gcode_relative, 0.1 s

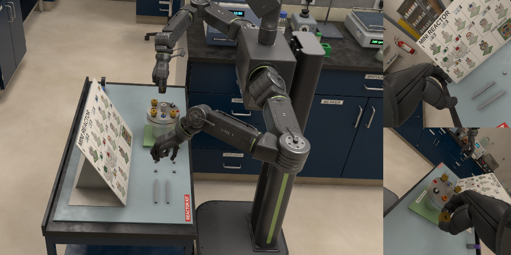R 417 -113 179, 1 -1 -100, 12 99 -1, 18, tips 12 23 104, 20 53 105, 4 55 105, -9 35 47, -18 35 43. L 408 371 206, 0 0 -100, -100 0 0, 33, tips 12 -17 104, 20 -62 106, 5 -62 105, -8 -34 55, -18 -33 50. Base. Camera 452 1534 1146, -8 -82 -57, -100 4 8

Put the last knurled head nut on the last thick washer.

T1 G91 G1 X-8.7 Y17.0 Z1.3 A0.4 B-0.4 C3.6 S3.6
T2 G91 G1 X0.0 Y0.0 Z0.0 A0.0 B0.0 C0.0 S32.3
